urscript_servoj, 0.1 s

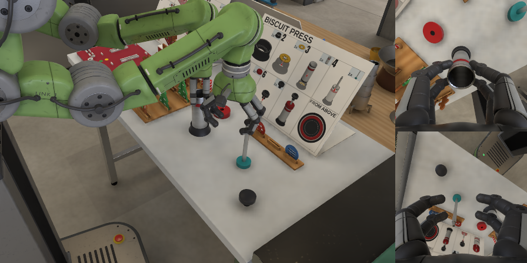R joints 0 -30 87 55 122 145 -10, 450 -197 195, 0 0 -100, -67 74 0, 52, tips 19 -34 133, 18 34 134, -18 34 133, -18 -34 133. L joints -23 -15 70 46 45 -127 133, 468 30 126, 1 0 -100, -43 -90 0, 28, tips 19 22 145, 18 -23 145, -18 -23 145, -18 23 145. Torso joints 811. Base. Camera 116 -767 735, 30 70 -65, 92 -40 0
servoj([-0.0002, -0.5300, 1.5102, 0.9650, 2.1307, 2.5370, -0.1813]) # right
rq_move(149) # right
set_thumb([0.019, -0.034, 0.133]) # right
set_index([0.018, 0.034, 0.134]) # right
set_middle([-0.018, 0.034, 0.133]) # right
set_ring([-0.018, -0.034, 0.133]) # right
servoj([-0.4052, -0.2590, 1.2296, 0.8096, 0.7871, -2.2148, 2.3219]) # left
rq_move(198) # left
set_thumb([0.019, 0.022, 0.145]) # left
set_index([0.018, -0.023, 0.145]) # left
set_middle([-0.018, -0.023, 0.145]) # left
set_ring([-0.018, 0.023, 0.145]) # left
set_torso([0.811])
set_base([0.000, 0.000, 0.0000])

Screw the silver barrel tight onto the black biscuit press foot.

servoj([-0.0014, -0.5230, 1.5106, 0.9579, 2.1297, 2.5385, -0.1844]) # right
rq_move(150) # right
set_thumb([0.018, -0.034, 0.133]) # right
servoj([-0.4029, -0.2394, 1.1666, 0.8512, 0.7967, -2.2278, 1.9267]) # left
rq_move(227) # left
set_thumb([0.018, -0.001, 0.135]) # left
set_index([0.018, 0.012, 0.128]) # left
set_middle([-0.018, 0.012, 0.128]) # left
set_ring([-0.018, -0.013, 0.128]) # left
set_torso([0.810])
